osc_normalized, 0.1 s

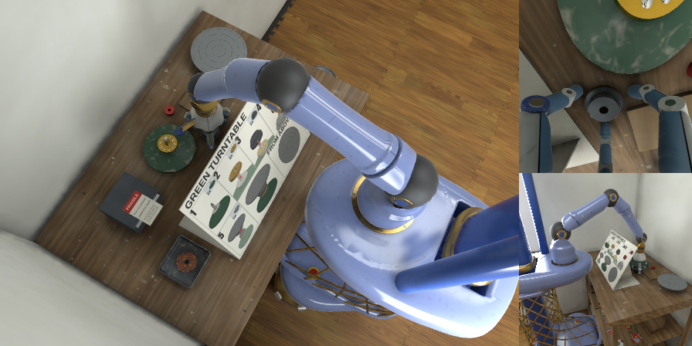R 566 -8 15, 0 0 -100, 61 -79 0, 76, tips 0 -46 146, 39 23 146, -40 23 146. Base. Camera 228 406 1231, 12 -29 -95, -88 -48 4

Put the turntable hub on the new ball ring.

[0.000, 0.000, 0.000, 0.000, 0.000, 0.000, 0.17, 0.000, 0.029, 0.000, -0.025, -0.015, 0.000, 0.025, -0.016, 0.000, 0.000, 0.000, 0.000]
